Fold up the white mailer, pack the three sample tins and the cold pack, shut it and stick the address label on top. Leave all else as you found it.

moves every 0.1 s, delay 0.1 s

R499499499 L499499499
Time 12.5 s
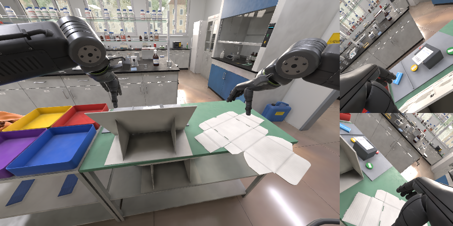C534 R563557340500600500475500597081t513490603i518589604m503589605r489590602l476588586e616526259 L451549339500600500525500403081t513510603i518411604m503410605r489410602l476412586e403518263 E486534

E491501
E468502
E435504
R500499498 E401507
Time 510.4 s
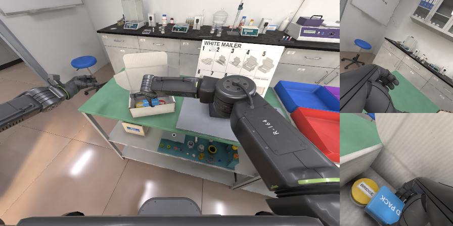C548 R471611364500600500482500598051t512508604i517571605m503571605r489571602l476567592e543553307 L408577366575529559562498422053t513494604i518428605m503428605r490428602l477426592e372556249 E500548

hold
Rt500516499i500492500m501495500r500498500 Lt500499500r500502500l500502500
Rt500505500i500498500m500499500r500499500 Lt500491500i500504500m500502500
Rt500499500i500501500m500501500r500501500l500501500 Lt500498500i500502500
Rt500499500i500501500m500501500r500502500l500502500 Lt500489500i500506500m500504500
Rt500498500i500502500m500502500r500502500l500503500 Lt500502500i500499500m500501500
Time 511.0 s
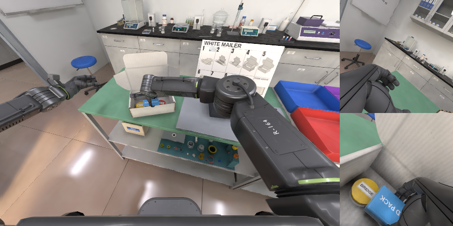C548 R471611364500600500482500598054t512506605i518572605m503572605r489572602l476567592e543553307 L408577366575529559562498422046t513489604i518431605m503430605r490429602l477428592e372556249 E500548

Rt500498500i500502500m500503500r500503500l500503500 Lt500503500i500499500
Rt500494500i500506500m500506500r500506500l500505500
Rt500493500i500507500m500507500r500508500l500509498
Rl501508498
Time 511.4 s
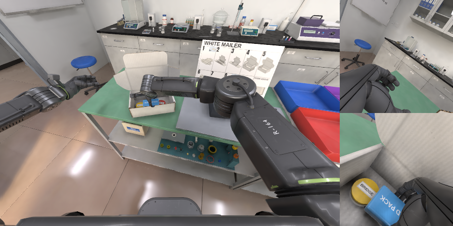C548 R471611364500600500482500598062t512502605i518577606m503577605r489577602l476573592e543553307 L408577365575529559562498422047t513490605i518430605m503430605r490429602l477428592e372556249 E500548

Rr501503500l500507497
hold
R501496499l500502499
R501492499
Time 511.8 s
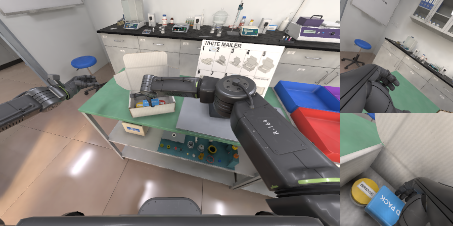C548 R471611364500600500482500598070t512498605i518580605m503580605r490581602l477579590e543553307 L408577365575529559562498422048t513491605i518430605m503430605r490429602l477428592e372556249 E500548

R501488499
R501485498t500503500i500497500m500497500r500496500l500496502
R501483498t500509500i500492500m500491500r500490500l500490502
R501482499t500502500i500499500m500499500r500496500l500498501
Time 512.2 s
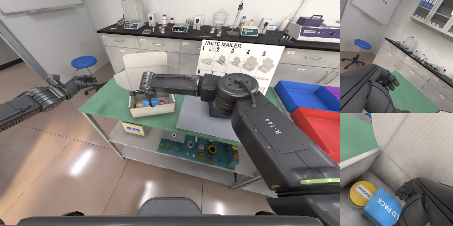C548 R471607364500600500482500598063t512501605i518577605m503577605r490577602l477575592e544551307 L408577365575529559562498422048t513491605i518430605m503430605r490429602l477428592e372556249 E500548

R501482499t500509500i500496500m500498500r500499500
R501482499t500496500i500504500m500505500r500506500l500508498
R503479498t500494500i500505500m500504500r500506500l500505498
R506474497m500504500
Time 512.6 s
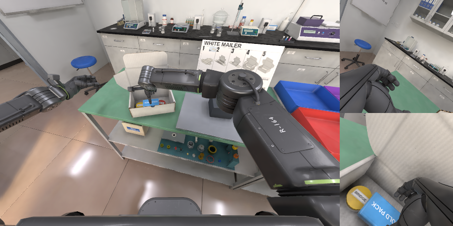C548 R472601364500600500482500598065t512501605i518578606m503579605r490579602l477579590e544548307 L408577365575529559562498422048t513491605i518430605m503430605r490429602l477428592e372556249 E500548

R515468496e515481499
R524465495500500501500t500499500r500499500
R534466495500500503500t500507501i500497500m500498500
R542471495500501505500t500502500i500498500r500497500l500498501
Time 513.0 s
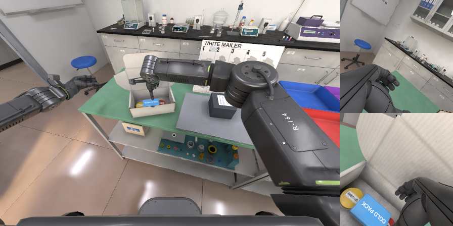C548 R476592363499600500482500598070t512498605i518581606m503580605r490581602l477581589e549544307 L408578365575529559562498422048t513491605i518430605m503430605r490429602l477428592e372556249 E500548

R547478496499502510500t500502500i500499500m500499500
R549483499499503515500t500507500i500497500m500497500r500497500l500497501e560501490
R548488501498504519500t500502500
R546491502498504521500t500503500i500498500m500498500r500497500l500498501
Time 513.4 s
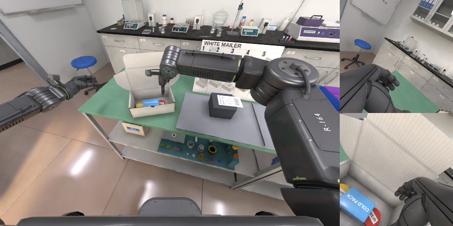C548 R492584363484599500485498599059t512505605i518577606m503577605r490577602l477577591e571541304 L408577365575529559562498422048t513491605i518430605m503430605r490429602l477428592e372555249 E500548

R543493503498504522500t500498499i500499500m500498500
R541495504499504522500t500501500m500499500r500497500l500498501
R539495506499503522500t501508500i500495500m500497500
R538495508499503522500t500502500i500497500m500497500r500498500l500498500
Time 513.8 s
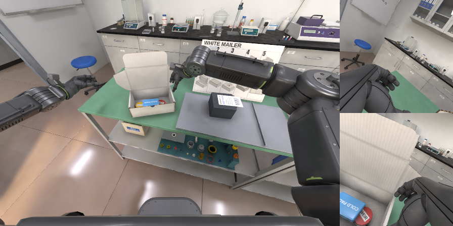C548 R505581364460592500490496599056t513506605i518575606m503575605r490574602l477576591e588547298 L408577366575529559562498422048t513491605i518430605m503430605r490429602l477428592e372555249 E500548

R537495511498503522500t500503500m500498500l500499500e533516481
R536494513499504522500t500498500i500499500m500498500r500498500l500499500 L502499500t500502500i500498500m500498500r500498500l500499500
R535494515499504522500t500503500 L505499502500503500500
R533496517499504522500t500510499i500495500m500497500r500498500l500498500 L510499505500506501500i500499500m500499500r500499500
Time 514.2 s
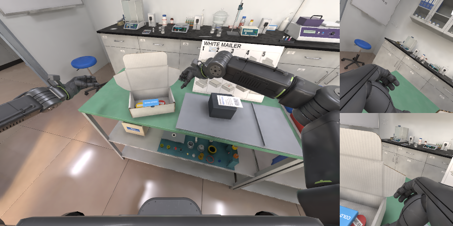C548 R516580369439579500495496600052t513508605i518572606m503572605r490572602l477574592e598553292 L408578366576529559562498421050t512492605i518429605m503429605r490428602l477427592e372556250 E500548

R530496518499504522500t500500499i500500499m500499500l500499500 L517497510500509501500
R526496520499504522500t500505499i500495499m500496499l500499500 L521495513501510502500t500499500i500501500r500501500l500501500
R521497522499505522500t500495500i500501500m500499500r500499500 L522493514501510502500
R515497524499505521500i500500501l500499500 L523494512501509502500r500502500l500501500
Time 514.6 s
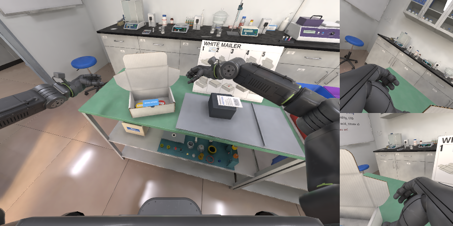C548 R524578376421561502500497600043t513513604i518568605m503569605r490571602l477573592e602560289 L415577370581530550553499415050t512492605i518429605m503429605r490428602l477427592e374549257 E500548

R507497528499505522500i500501500 L524495510500507501500t500494500i500503500m500502500
R498496532499504521500 L527498508500505501500t500499500i500501500m500501500
R487497533499504521500 L529499507
R477499529500505518500 L530500506i500499500
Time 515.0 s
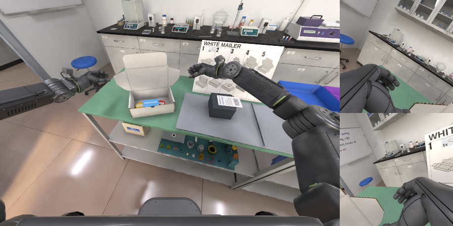C548 R524577386409540505505499600048t513509604i518569605m503570605r490570602l477572592e595568293 L423576373584531545547500412047t512490605i518431605m503430605r490430602l477428592e377546263 E500548

R465500515500506512500e475505515 L529500504
R458499501500506506500e486498509 L527499502500499500500t500501500e503535507
R459498493501505502500e492481509 L522499501
R468498491 L517498500501498500500
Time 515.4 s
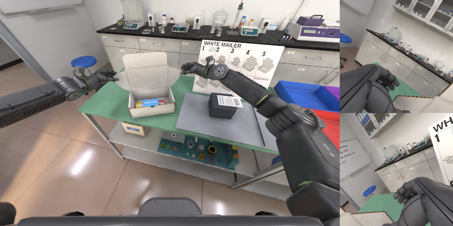C548 R512575390405531511511500599048t513509604i518569605m503570605r490570602l477572592e589567297 L433575374584531545547500412048t512491605i518430605m503430605r490430602l477428592e378555265 E500548

R481498494 L510498500
hold
hold
hold
